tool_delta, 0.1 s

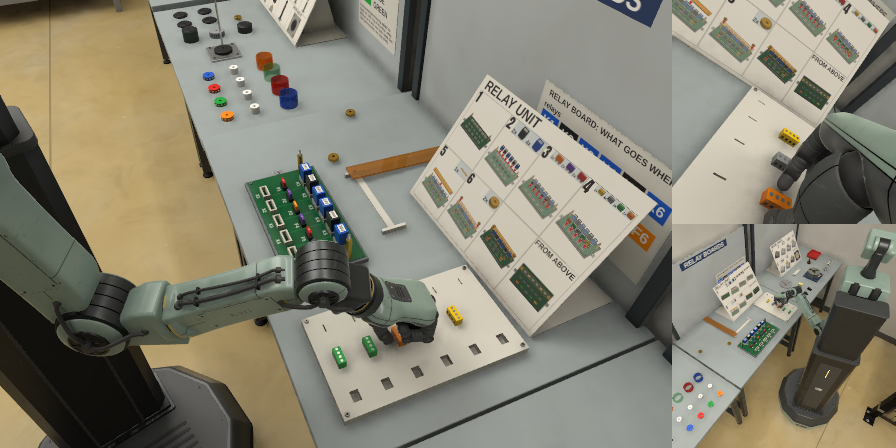R 105 747 490, 5 100 1, 96 -5 26, 12, tips 19 34 149, 20 78 150, 8 52 89, -13 48 79. Base. Camera 784, 0 71 71, 100 1 0

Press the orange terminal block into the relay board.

R500500500500500500493t500506500i500496500m500500500r500501500 B500500500
